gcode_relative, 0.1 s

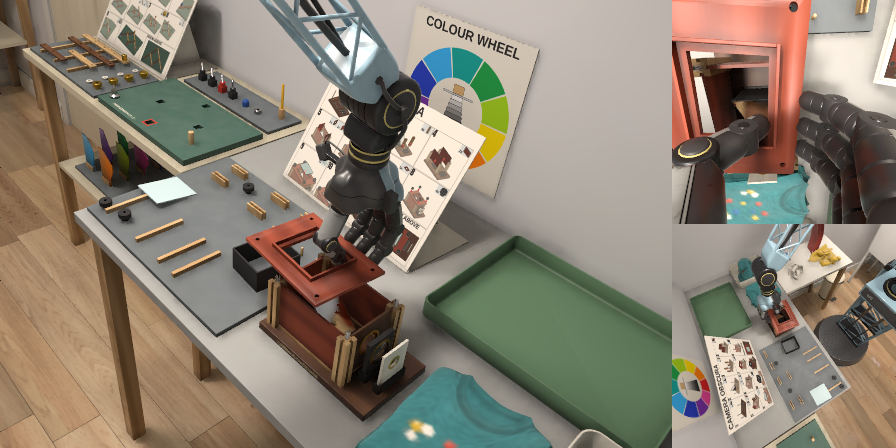R 658 -284 168, 4 6 -100, 99 -12 3, 27, tips 0 -27 175, 30 24 178, 0 23 178, -30 23 179. Camera 55 -749 768, 62 52 -59, 69 -72 10

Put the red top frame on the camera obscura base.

G91 G1 X1.8 Y-10.6 Z-4.9 A0.0 B0.1 C1.0 S11.8
